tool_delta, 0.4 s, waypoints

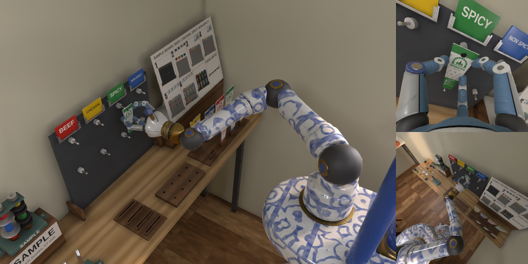R -237 797 1016, -85 2 53, 53 11 84, 43, tips 0 -35 146, 22 15 145, -22 14 146. Base. Camera 1088, 0 65 76, 100 0 0

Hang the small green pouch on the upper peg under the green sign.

R501500510500500500485t500506498i498495499m501496499 B500500500
